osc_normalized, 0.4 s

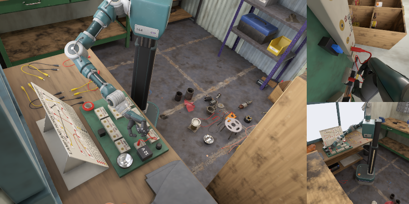R 609 122 851, 80 29 -53, -31 95 5, 8, tips 18 31 106, 18 63 107, 6 44 74, -10 40 66, -21 39 60. Base. Camera 1211 182 1791, -67 -3 -74, -19 97 14

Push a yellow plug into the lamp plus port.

[-0.093, -0.034, 0.209, 0.000, 0.000, 0.000, 0.83, 0.000, 0.000, 0.000, 0.000, 0.000, 0.000, 0.000, 0.000, 0.000, 0.000, 0.000, 0.000, 0.000, 0.000, 0.000, 0.000, 0.000, 0.000]
